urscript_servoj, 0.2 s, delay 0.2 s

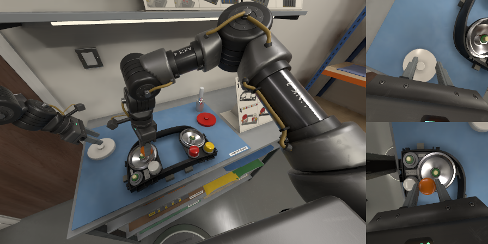R joints 117 -2 -107 100 -58 28 -94, 433 55 124, -10 13 -99, 93 36 -5, 41. L joints 116 48 -124 106 -44 16 -93, 561 263 95, 20 -42 -89, -91 -42 0, 46. Torso joints 668. Base. Head -14 43. Camera 131 -19 519, 71 -18 -68, -25 -97 0
servoj([2.0437, -0.0343, -1.8625, 1.7384, -1.0126, 0.4813, -1.6481]) # right
rq_move(159) # right
servoj([2.0313, 0.8376, -2.1588, 1.8489, -0.7719, 0.2806, -1.6226]) # left
rq_move(149) # left
set_torso([0.668])
set_base([0.000, 0.000, 0.0000])
set_head([-0.2489, 0.7496])

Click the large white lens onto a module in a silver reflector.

servoj([2.0468, -0.2365, -1.7914, 1.7298, -1.0350, 0.4628, -1.5089]) # right
rq_move(182) # right
servoj([1.9780, 0.8623, -2.1731, 1.8044, -0.7373, 0.2758, -1.6936]) # left
set_base([0.000, 0.000, -0.0002])
set_head([-0.2498, 0.7476])
